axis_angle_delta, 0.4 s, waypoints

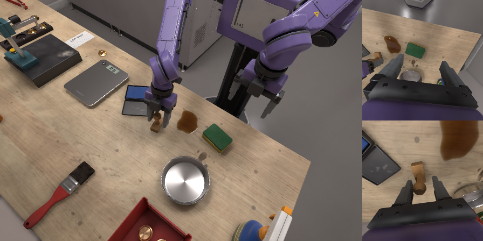R 678 -72 52, 24 5 -97, -20 98 0, 50. L 550 161 212, 0 0 -100, 0 100 0, 94. Camera 959 185 647, -47 -27 -84, -59 81 7

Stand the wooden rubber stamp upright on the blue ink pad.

right position: 0.0 0.0 -0.6; rotation: -0.96 0.12 0.26 0.2; gripper: 2.0
left position: -0.1 0.0 0.0
